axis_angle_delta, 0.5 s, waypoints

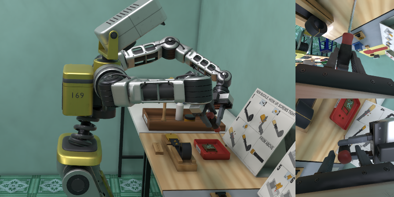R 454 -49 1017, 57 28 -77, 45 68 58, 56. L 468 -44 999, -34 -62 -71, 68 -68 27, 33. Base. Camera -74 -1634 1528, 16 95 -26, 99 -15 6

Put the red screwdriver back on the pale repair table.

right position: -3.6 -4.3 4.5; gripper: 11.0
left position: 0.0 0.0 0.0; gripper: 2.9
base: 0.0 0.0 0.0
